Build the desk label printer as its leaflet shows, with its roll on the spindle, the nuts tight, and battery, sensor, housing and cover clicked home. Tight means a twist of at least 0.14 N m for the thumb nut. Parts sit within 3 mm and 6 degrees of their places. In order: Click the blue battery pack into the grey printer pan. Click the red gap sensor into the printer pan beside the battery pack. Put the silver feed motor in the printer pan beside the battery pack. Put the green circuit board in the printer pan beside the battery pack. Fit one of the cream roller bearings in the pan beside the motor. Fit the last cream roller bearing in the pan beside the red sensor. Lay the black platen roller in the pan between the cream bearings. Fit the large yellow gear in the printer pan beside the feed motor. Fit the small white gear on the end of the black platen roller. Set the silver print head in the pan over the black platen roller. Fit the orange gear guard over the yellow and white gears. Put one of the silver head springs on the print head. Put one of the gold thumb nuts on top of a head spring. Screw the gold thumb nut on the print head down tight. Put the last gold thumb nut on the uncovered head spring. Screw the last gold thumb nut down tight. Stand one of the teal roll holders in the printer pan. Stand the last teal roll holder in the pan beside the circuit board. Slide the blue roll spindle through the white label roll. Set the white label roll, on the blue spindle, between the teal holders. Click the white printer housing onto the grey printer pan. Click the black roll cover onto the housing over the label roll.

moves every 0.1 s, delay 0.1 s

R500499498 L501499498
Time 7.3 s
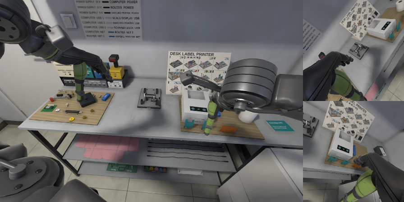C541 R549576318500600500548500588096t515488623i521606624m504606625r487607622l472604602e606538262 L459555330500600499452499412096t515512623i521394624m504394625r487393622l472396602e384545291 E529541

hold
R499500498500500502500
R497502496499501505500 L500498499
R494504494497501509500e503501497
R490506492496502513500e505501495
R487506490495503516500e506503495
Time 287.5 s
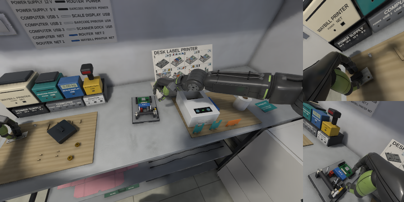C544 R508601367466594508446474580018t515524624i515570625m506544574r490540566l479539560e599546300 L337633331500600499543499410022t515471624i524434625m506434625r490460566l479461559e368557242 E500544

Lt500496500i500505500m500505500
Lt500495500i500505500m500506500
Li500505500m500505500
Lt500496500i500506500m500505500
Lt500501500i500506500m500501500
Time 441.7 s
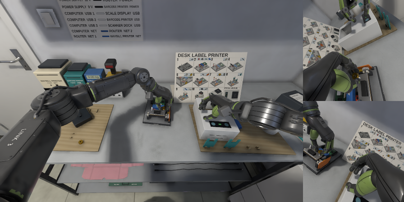C544 R558601340473593523492474596029t515525625i523569625m506569625r490540566l478539559e632553256 L517617361501600500402501480011t516467624i524441626m506439625r490459558l479460553e435566312 E500543

L499499500500511499500t499501500i500499500m500499500r500500501l500500501
L499499500500490500500t499502500i500497500m500497500r500501501l500501501
L499499500500471500500t499504500i500496500m500495500
L498498499500463500500
L499498498500463500500t500502500i500498500m500499500
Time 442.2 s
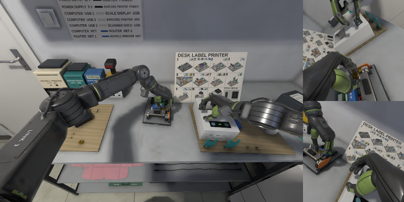C544 R558601339473593523492474596029t515525625i523569625m506569625r490540566l478539559e632553256 L516617361501600500400501490017t516470624i524438626m506437625r490460558l478460553e435567312 E500543

L500499498500464499500
L501499498500464499500m500501500e495489500
L500499498499464500500i500498500r500500503l501500502
L500498499500463500500t499500500m500499501r500500504l501500504
L500499499500461500500t499501500l501501503
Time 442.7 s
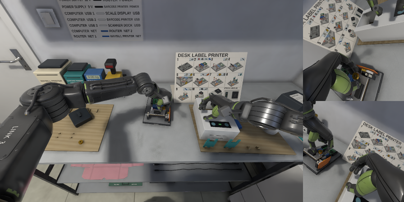C544 R558601340473593523492474596029t515525625i523569625m506569625r490540566l478539559e632553256 L517617360501600501429501430021t516472624i524435626m506435625r490460559l478461554e429560312 E500543

L500498499500455499500r500500502l500501503
L500499499500448500500r500500502l500500502
L500499500500445501500r500500502l500500502e550501503
L501499499500445501500r500500502
L500499499500445501500r500500502l500500501
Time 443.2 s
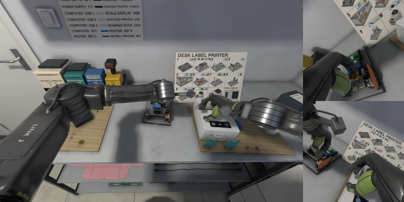C544 R558601340473593523492474596029t515525625i523569625m506569625r490540566l478539559e632553256 L517617361500600502510502400023t515472624i524434626m506434626r490460564l479461558e445560313 E500543

L499499498500448501500t500495500i500507499m500506499r500500502
L499499497500466501500
L499500497499491500500i499506500m500505500
L498500498499520500500t500496500i499505500m500499500e481494505
L498500498500543500500t500499500i499500500m500501500
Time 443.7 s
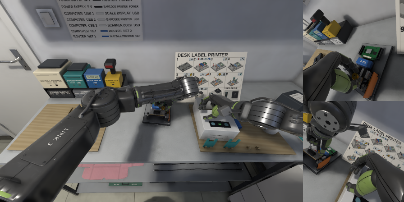C544 R557600340473593523492474596029t515525625i523569625m506569625r490540566l478539559e631553256 L517616361498600502571503430015t515469624i524440625m506438626r490460566l478461559e465563310 E500543

L498500498500553500500t500494498i499502498m500504498r500500499
L498499499499554500500t500489497i499504498m500507498r500500497l501500497e446496502
L498499499499555500500t500488496i499506498m500506497
L498499499500554499500t499488496i499507498r500500497e458498497
L498498499500548499500t499488496m499506497r500500497l501499497e467493496
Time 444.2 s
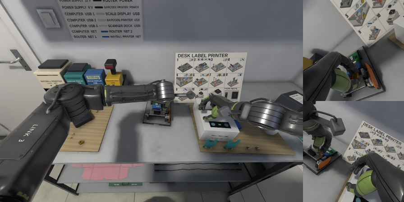C544 R557601340473593523492474596029t515525625i523569625m506569625r490540566l478539559e632553256 L517618360499600502485501401013t516467624i523440625m507439625r490460564l479461557e440561313 E500543

L498498500500541499500
L498498501500538499500m499507498r500500497
L498498501500536499500t498489497m500507498r500500497l500500498
L498498501500534499500
L498498502500534499500
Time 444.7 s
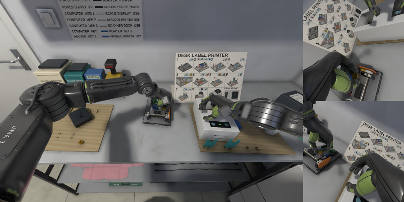C544 R558601340473593523492474596029t515525625i523569625m506569625r490540566l478539559e632553256 L517618360501600501419501441012t516466624i523441625m506439625r491460560l479460554e429560312 E500543

L498498502500536499500r499499498l500499499
L498498502500538499500
L499498501500535499500
L499498500500521499500t497488496r500499499l500499499
L499498500500507499500
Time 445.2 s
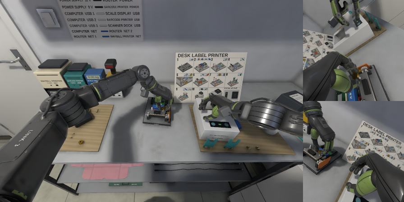C544 R558601340473593523492474596029t515525625i523569625m506569625r490540566l478539559e632553256 L517617361501600500400501504012t516467624i523440625m506440625r490459557l479459552e439567312 E500543

hold
Lm500505498r500498499
Lt499492498i500504499m500504499r500499499
L500499500500501500500t500498500i500501500m500501500r500501500
L499499500500499500500t500501500i500499500m500499500
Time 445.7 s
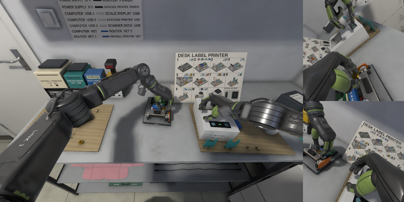C544 R558601340473593523492474596029t515525625i523569625m506569625r490540566l478539559e632553256 L516617361502600500401502510012t515467624i524440625m506439625r490457556l478459551e441568312 E500543

L499499500500484500500t500503500i499497500m500497500e484495499
L499499500500468500500t500504500i499496500m500495500
L498499498500463500500m500496500
L499498497500464499500t500502500i500498500r500500501l500500501e483481500
L500499497500466499500r500501502l500500502
